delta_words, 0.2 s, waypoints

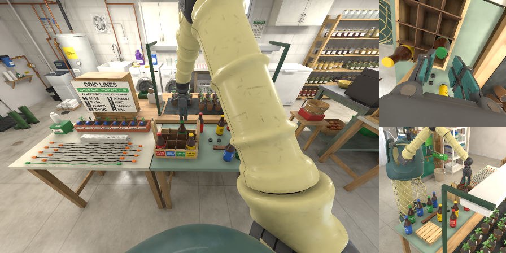R -41 485 728, 1 100 -1, 4 1 100, 41. Base. Camera 1515, 0 62 78, 100 0 0

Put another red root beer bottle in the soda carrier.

R right 32 up 19 away 26 tipaway 0 open 9 B500500500
